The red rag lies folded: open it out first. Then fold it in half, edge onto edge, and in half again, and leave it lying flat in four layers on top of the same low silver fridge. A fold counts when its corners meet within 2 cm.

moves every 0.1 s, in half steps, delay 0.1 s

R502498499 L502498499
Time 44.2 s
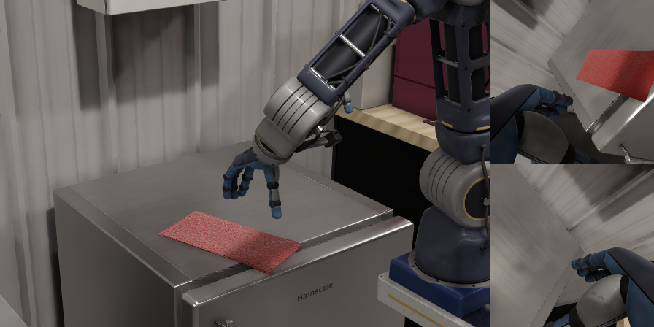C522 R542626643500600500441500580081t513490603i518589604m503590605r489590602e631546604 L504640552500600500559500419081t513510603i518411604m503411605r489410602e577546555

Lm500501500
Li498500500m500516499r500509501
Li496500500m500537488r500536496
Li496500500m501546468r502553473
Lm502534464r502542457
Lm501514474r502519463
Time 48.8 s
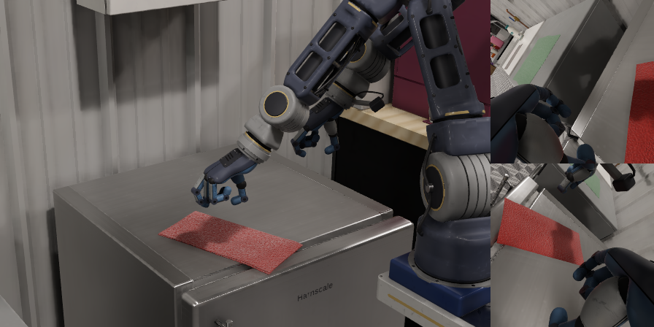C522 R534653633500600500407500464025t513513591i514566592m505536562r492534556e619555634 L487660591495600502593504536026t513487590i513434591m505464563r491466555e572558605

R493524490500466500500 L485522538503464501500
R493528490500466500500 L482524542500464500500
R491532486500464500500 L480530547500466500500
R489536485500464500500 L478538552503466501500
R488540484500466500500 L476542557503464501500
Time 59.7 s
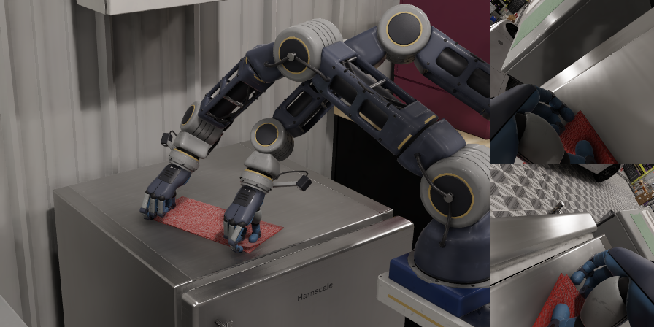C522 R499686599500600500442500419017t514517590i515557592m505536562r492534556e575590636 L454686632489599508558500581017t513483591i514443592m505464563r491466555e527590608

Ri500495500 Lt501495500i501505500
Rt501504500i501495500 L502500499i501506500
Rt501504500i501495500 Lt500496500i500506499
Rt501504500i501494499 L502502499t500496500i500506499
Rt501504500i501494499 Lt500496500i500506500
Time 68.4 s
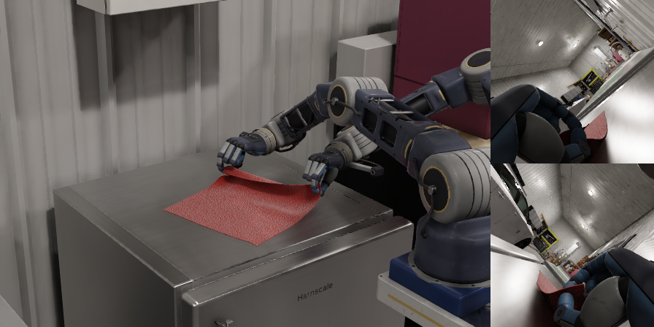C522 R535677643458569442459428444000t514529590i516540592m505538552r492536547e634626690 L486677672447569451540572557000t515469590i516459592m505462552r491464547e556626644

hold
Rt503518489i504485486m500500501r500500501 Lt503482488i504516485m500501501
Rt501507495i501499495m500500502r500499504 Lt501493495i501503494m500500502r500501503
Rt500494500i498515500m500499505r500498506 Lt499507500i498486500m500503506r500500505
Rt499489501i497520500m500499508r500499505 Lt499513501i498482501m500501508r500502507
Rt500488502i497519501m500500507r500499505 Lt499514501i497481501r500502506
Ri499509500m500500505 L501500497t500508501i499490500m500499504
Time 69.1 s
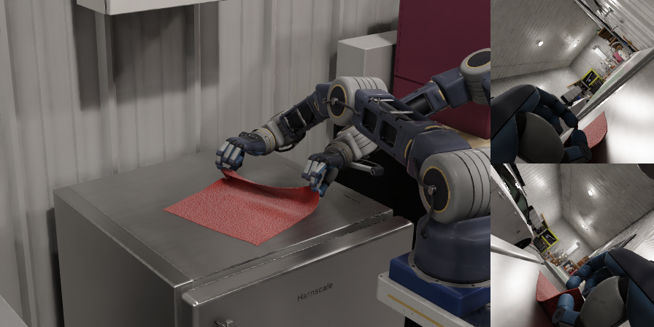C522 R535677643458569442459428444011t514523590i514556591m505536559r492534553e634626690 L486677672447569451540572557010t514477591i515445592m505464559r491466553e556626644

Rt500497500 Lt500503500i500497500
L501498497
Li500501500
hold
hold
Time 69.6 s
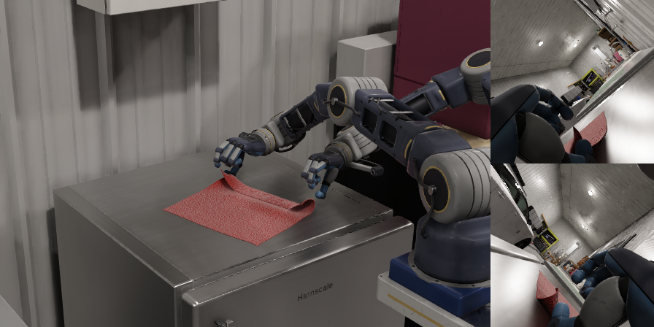C522 R535677643458569442459428444018t514518590i514561591m505536563r492534555e634626690 L486677672447569451540572557019t514482591i514439591m505463562r491467556e556626644

hold
hold
hold
L502498499
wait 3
R503484501511500490500t499495500i499504500 L502482499508500490500t499505500i499495500
R503468503523502483500 L503468501519500478500
R504462500528504480500 L504460500523500474500e494426483
R504466500527504478500 L505464502522500472500t500501500
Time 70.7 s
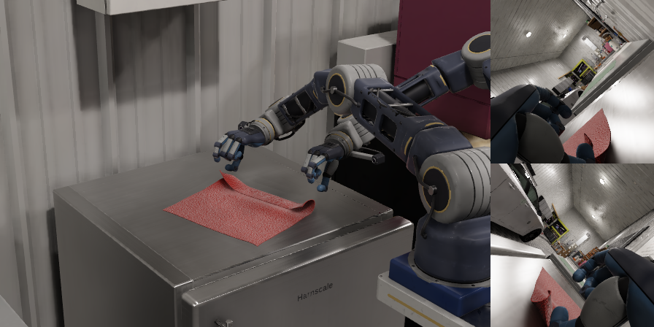C522 R536672644465581453451441435025t513513590i513565591m505536563r492534555e633610687 L486673673457580459549559564025t513487591i513435591m505463562r491467556e555615642

R505470502527502478500i500501500 L508468507523500474500
R506478504527502478500 L511478510525500473500
R508494503527502478500 L522494519525500473500
R510510507528502480500 L530508526523500474500
R512522508528502480500 L536518534523500474500
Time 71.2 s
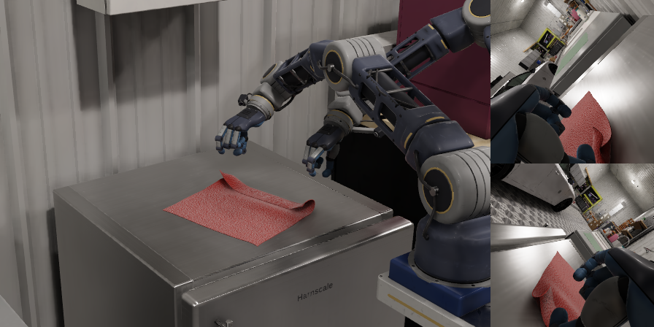C522 R538670646482596477441471425025t513513590i513566591m505536563r492534555e627587676 L492670678480596479561529574026t513487591i513434591m505463562r491467556e552604637

R512526508526504479500 L536524534521500475500
R509516505516502488500 L523516520513500485500
L507504506
L502498499
hold
R498498496502500499500 L500496496502500499500
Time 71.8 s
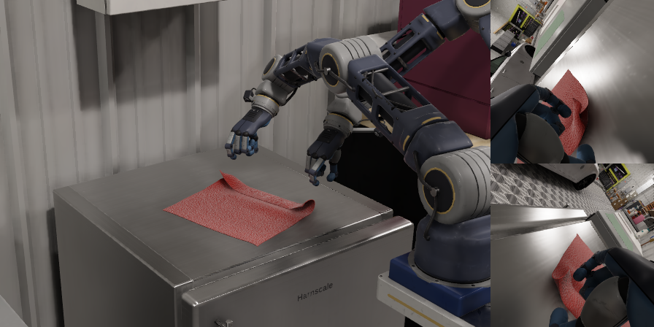C522 R540674648491599489438486423025t513513590i513566591m505536563r492534555e622581670 L497673683491599489563514576025t513487591i513434591m505463562r491467556e550605636

R488494488511500490500 L491496486511500490500
R478492481520500482500 L484492474521498484500
R474490477526500479500 L479490470526498479500
R474490477527500478500 L482490471527500478500
R472492478528500480500 L480492472527500478500
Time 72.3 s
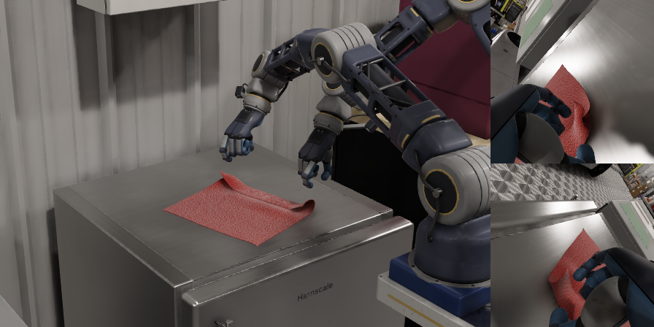C522 R536673645505600504437506422025t513513590i513566591m505536563r492534555e609572655 L494672679504600505563494578026t513487591i513434591m505463562r491467556e543593626

R474494477527500481500 L480494472526500479500
R475500474526500479500 L480500472526500479500
R477504473526500479500 L480504472526500479500
R478510473526500479500 L479510470526500479500e451494441
R480514472527500478500 L480514472527500478500e443502434
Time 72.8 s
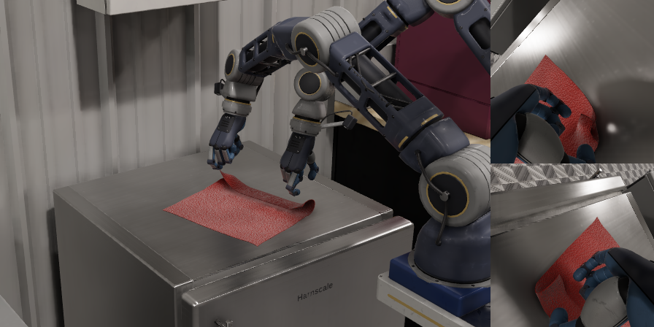C522 R529673639524593528441537428025t513513590i513566591m505536563r492534555e593570636 L489673672523593529559463572026t513487591i513434591m505463562r491467556e532587610

R479516470527500478500 L480516472527500478500e442510432
R481514473525500482500 L481512473524500480500e446518437
R488508484515500489500 L488506484514500487500
L497500493
L502498499
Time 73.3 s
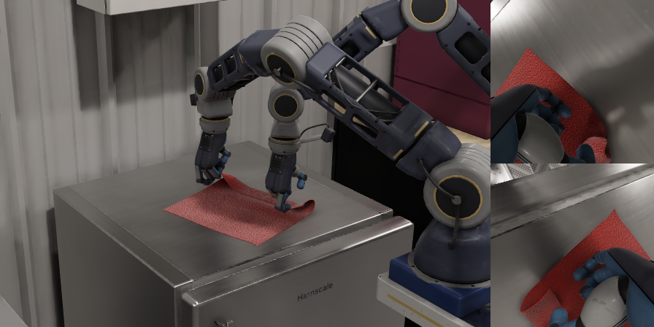C522 R525676634538581545449559437025t513513590i513566591m505536563r492534555e583574625 L484676667538581545551441563026t513487591i513434591m505463562r491467556e521589597

R504498498
R504500500 L503500501
R509510505 L507510506501500502500e494510501
R514520511503500501500 L510518511e487518501
R517520514 L513518514e492518506
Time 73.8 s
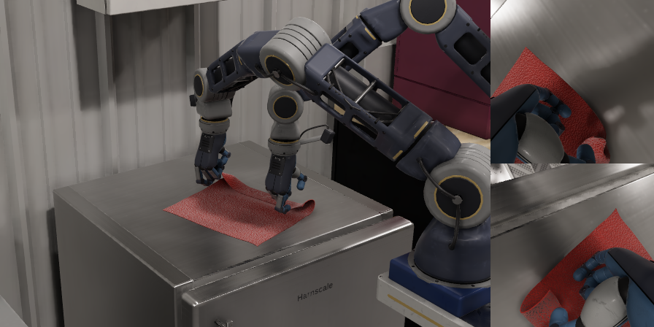C522 R526678635537581545449559437025t513513590i513566591m505536563r492534555e582574625 L485678668537581546551441563026t513487591i513434591m505463562r491467556e520591597

R517516514 L514514516
R518512516 L517510518
R517506517 L517506518
R511502510
L503498503
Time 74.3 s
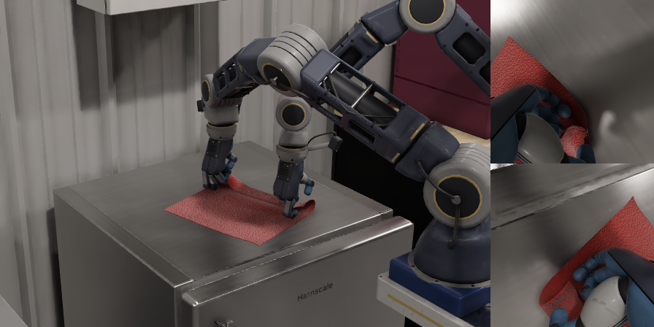C522 R530681639537581546449559438025t513513590i513566591m505536563r492534555e584574628 L489681673537581546551441563026t513487591i513434591m505463562r491467556e520593601

hold
hold
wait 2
Rt501504500i501495500 Lt501495500i501505500
hold
Rt501504500i501495500 Li501505500
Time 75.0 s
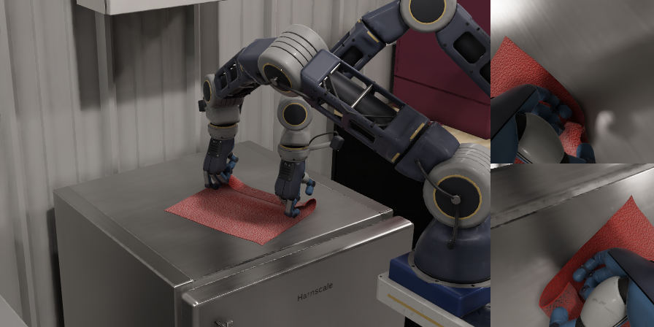C522 R530681639537581546449559438021t513516590i514562591m505536563r492534555e584574628 L489681673537581546551441563020t514484591i514438592m505463562r491467556e520594601

Ri500495500 Li500505500
Rt500502500i500496500 Lt500499500i500505500
Rt500502500i500496500 Lt500499500i500505500
Rt500503500i500496500 Lt500497500i500505500
Rt501504500i501496500 Lt501496500i501505500
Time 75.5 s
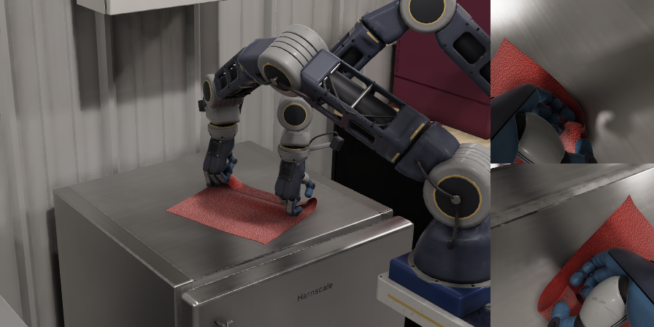C522 R530682639537581546449559438014t514520590i514555591m505536563r492534555e584574628 L489681673537581546551441563014t514481591i514445592m505463562r491467556e520594601

Rt501504500i501496500 Lt501496500i501505500
Rt500504500i500496500 Lt501496500i501505500
Rt500503500i500496501 Lt500496500i500505500
Rt500503500i500496501 Lt500496500i500505500
Rt500498500i501495500 Lt499501500i500505500
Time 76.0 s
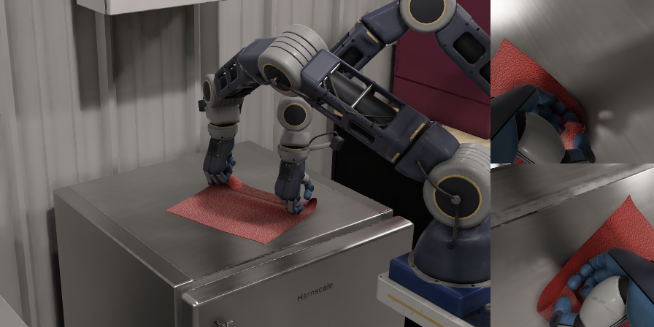C522 R530682639537581546449559438005t514525591i515549592m506536563r492534555e584574628 L489681673537581546551441563004t515474591i515453592m505463562r491467556e520594601

Ri501494500 Lt500503500i501505500
Ri501495499 Lt500498498i500503498r500500499
Ri501495499 Lt501489496i502507495m500500498r500500498
Ri500495499 Lt500496500i500501500m500500501r500499500
Ri500496499 Lt500497501i500502501m500500501r500500501
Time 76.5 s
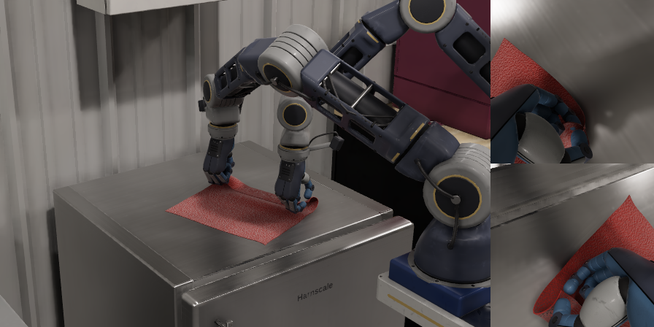C522 R530682639537581546449559438004t514523591i516541591m506536563r492534555e584574628 L489681673537581546551441563000t515470589i518458590m505463561r491466555e520594601

Rt501509497i501494496m500500499r500500499 Lt500497499i499503499m500500501
Rt500505500i500499499m499500500r500500501 Lt502488494i502511492m500500498r500500498
Rt500504500 Lt503481489i504517486m500500497
Rt500502499i500497499r500500501 Lt503481488i504517485
Rt501510495i502490493m500500498r500500498 Lm500500497r500500498
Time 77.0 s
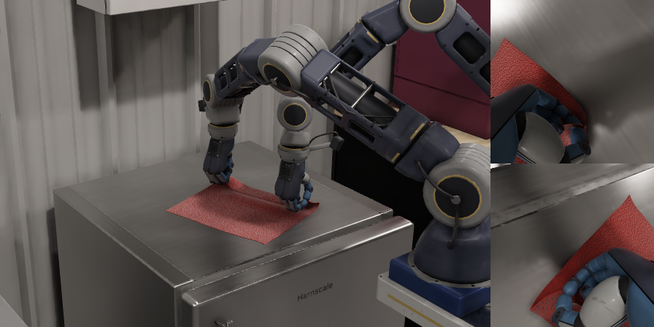C522 R530682639537581546449559438000t515527590i517539590m505536562r492534556e584574628 L489681673537581546551441563000t515469590i516459591m505463560r491466553e520594601

Rt502517490i503485487m501500497 Lt503480487r500500498
Rt503520488i503484485r500500497 Lm500500497r500500498
Rm500500497 Lr500500498
Rr500500498 Li505518484m500500497r500500498
Rt503520488m500500497r500500498 Lr500500498
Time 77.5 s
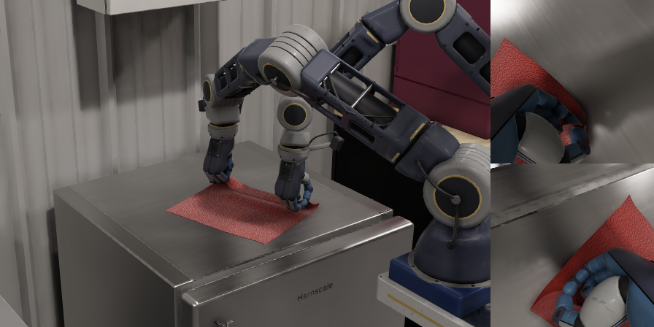C522 R530682639537581546449559438000t515528590i517538590m505537558r492534553e584574628 L489681673537581546551441563000t515469590i516459591m505463556r491466550e520594601

Rr500500498 Lm500500498r500499498
Rm500500497r500500498 Lm500499498r500499498
R504486498492500506500t503521487r500500498 L502486499494500505500
R508466498480500514500m500500498r500500498 L501468502483500515500r500499499
R511456499476500520500m500501498r500501498 L503458507477500522500r500499499
